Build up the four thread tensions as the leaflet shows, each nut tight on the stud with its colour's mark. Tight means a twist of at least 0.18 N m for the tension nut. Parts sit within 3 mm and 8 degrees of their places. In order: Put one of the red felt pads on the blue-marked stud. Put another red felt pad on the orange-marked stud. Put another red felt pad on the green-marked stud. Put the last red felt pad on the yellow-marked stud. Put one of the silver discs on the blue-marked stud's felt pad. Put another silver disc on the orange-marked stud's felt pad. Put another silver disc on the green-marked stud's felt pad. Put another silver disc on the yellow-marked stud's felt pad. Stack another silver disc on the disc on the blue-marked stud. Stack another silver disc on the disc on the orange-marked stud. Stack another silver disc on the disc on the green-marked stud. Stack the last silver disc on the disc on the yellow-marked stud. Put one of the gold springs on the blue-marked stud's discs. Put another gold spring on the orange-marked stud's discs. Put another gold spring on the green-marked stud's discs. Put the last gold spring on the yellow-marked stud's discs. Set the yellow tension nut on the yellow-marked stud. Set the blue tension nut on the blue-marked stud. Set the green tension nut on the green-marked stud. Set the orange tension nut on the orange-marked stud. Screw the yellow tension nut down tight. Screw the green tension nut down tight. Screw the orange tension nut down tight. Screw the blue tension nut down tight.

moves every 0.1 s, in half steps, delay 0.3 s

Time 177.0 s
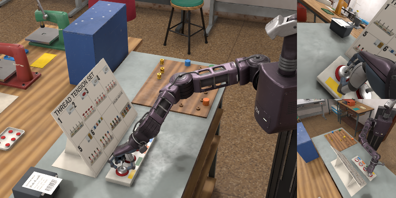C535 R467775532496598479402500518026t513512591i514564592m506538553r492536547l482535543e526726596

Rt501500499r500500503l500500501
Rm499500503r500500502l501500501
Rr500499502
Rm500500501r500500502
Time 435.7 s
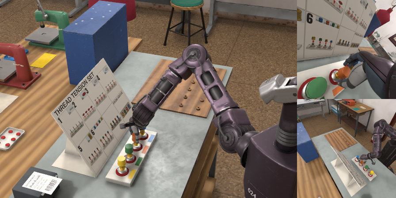C535 R479763566500600500475500597044t512511605i520567606m505567605r492534550l482533546e535679565

R499498498500422500500r500500502l500500501
R502498499500404500500r500500502l501500501
R503498498500402500500l501500501
R501498497500400500500l500500501
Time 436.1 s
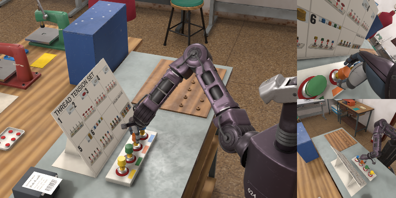C535 R479763566500600500463500593045t512510605i520568606m505568605r492534554l481533547e537678565

R499498498498400501500l500500501
R499498498498402501500
R499498498501400502500
R501500497501400502500e458500486
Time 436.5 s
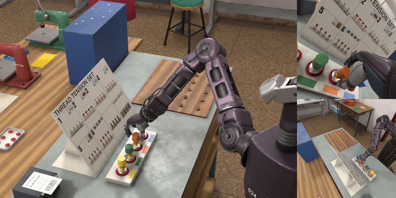C535 R479763566501600500411501546045t512510605i519568606m505568605r492534556l482533549e548673565

R501500497500402500500
R502500499499400498500
R501500497499402498500
R501500497499402498500
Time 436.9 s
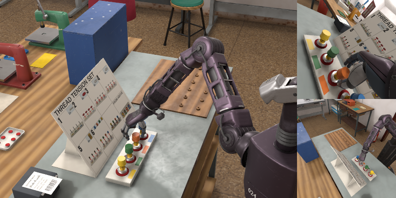C535 R479763566499600501403500475045t512510605i519568606m505568605r492534556l482533549e543669561

R501500497499402498500
R501500497499402498500
R501500497500408500500
R502498496500442500500
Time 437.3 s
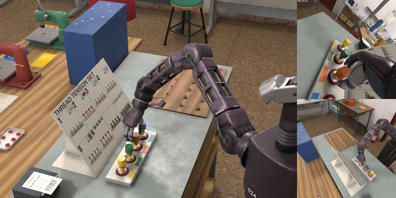C535 R479763566500600501445500416045t512510605i519568606m505568605r492534556l482533549e533676562

hold
R501498497500498500500
R501500497t500506500i500494500m500494500l500499501
Rt500512500i500488500m500488500
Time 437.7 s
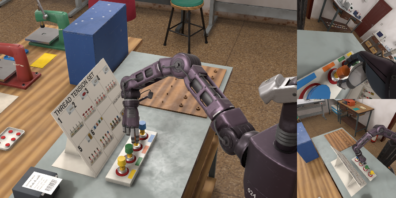C535 R479763566500600500503500400045t512510605i519568606m505568605r492534556l482533549e526685563

Rt500512500i500488500m500488500
Rt500510500i500493500m500495500
Rt500499500i500498499m500495500
Rt501512497i499492498m500495498r500500499l501501499
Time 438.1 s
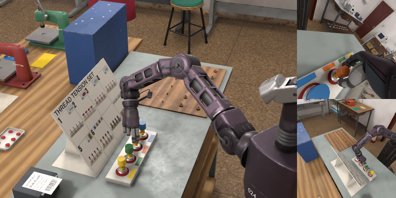C535 R479763566500600500505500400029t512518605i520559606m505560605r492534556l482532550e525685563

Rt503524492i499486496m500490496r500500497l501500498
Rt503529489i498484495m500489495l501500498
R501498497500506500500t502523492i498487496m500491496l501500498
R501498497500540500500r500500498l501500498
R501498497500576500500r500500498l500500498
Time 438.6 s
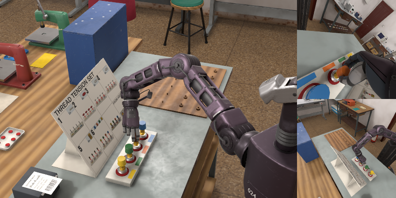C535 R479763566500600500504500400022t513521605i520556606m505555605r492534554l482533549e525685563

R501498497500596500500r500500498l500500498
R500498496500600500500t503525491i498486496m499490496r500500498l500500498
R500498496500598500500t504528489i498485495m499489495r500500498
R498498497500598500500t505530488i498484495m500488495r500500498l500501498
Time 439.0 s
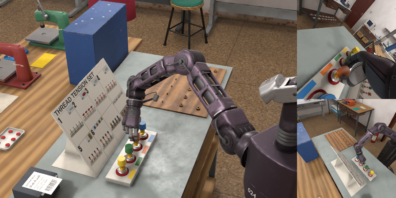C535 R479763566500600500467500405022t512521604i520556606m505555605r492533552l483533546e529681563

R498498497500600500500t506530488i497485495r500501498
R498498497501600502500t506529489m500489495
R498498497502600499500t507528489i497487495r500501499l500501499
R498498497502598499500t507526491m499490496
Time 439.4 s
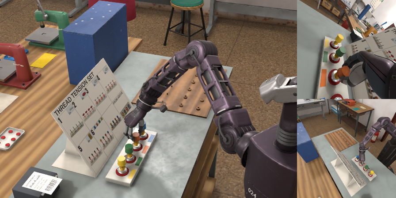C535 R479763566500600500408500460021t510521604i521555605m505555605r492533549l482534544e541670561

R497498495500598500500t506524491i497487496m500491496r500501499e523526525
R497498495500598500500i497488496
R497498495501598502500
R496498493501598502500t505525491i498486495r499501499
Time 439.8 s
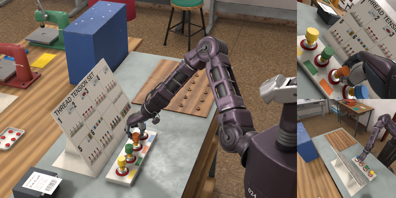C535 R479763566501600500403501523021t512521604i521555605m504555605r492534548l482535543e548670563

R495498496501598502500t506527490i497485495m500490496
R495498496500592500500m500489495e436522489
R495498496500560500500t506527489
hold
